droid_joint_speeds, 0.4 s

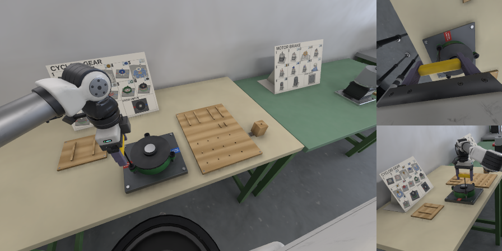R joints -83 111 71 130 62 91 -136, 568 69 155, 0 0 -100, 100 -8 0, 84. Torso joints 605. Base. Camera 246 -28 535, 66 -24 -72, -34 -94 0

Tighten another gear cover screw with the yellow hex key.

[0.11, -0.27, -0.10, 0.00, 0.14, 0.26, 1.73, 0.33, 0.001, 0.000, 0.000, 0.000]
